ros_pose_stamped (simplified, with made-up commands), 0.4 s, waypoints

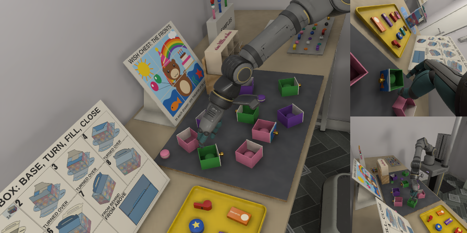R 577 365 82, 26 -11 -96, 37 93 0, 20, tips 12 17 105, 13 62 105, 5 37 59. Base. Camera 311 948 677, 41 -68 -61, -91 -38 -19
pose: {position: {x: 0.5770, y: 0.3653, z: 0.0820}, orientation: {x: 0.188, y: 0.972, z: -0.028, w: 0.139}}
gripper: {position: 0.0200}
thumb: {thumb_x: 0.0124, thumb_y: 0.0166, thumb_z: 0.1045}
index: {index_x: 0.0127, index_y: 0.0618, index_z: 0.1050}
middle: {middle_x: 0.0053, middle_y: 0.0365, middle_z: 0.0590}
base: {forward: 0.0000, left: 0.0000, turn_left: 0.000}

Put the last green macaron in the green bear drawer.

pose: {position: {x: 0.5859, y: 0.2114, z: 0.0845}, orientation: {x: 0.430, y: 0.889, z: -0.074, w: 0.142}}
gripper: {position: 0.0227}
thumb: {thumb_x: 0.0123, thumb_y: 0.0139, thumb_z: 0.1045}
index: {index_x: 0.0127, index_y: 0.0655, index_z: 0.1050}
middle: {middle_x: 0.0053, middle_y: 0.0365, middle_z: 0.0618}
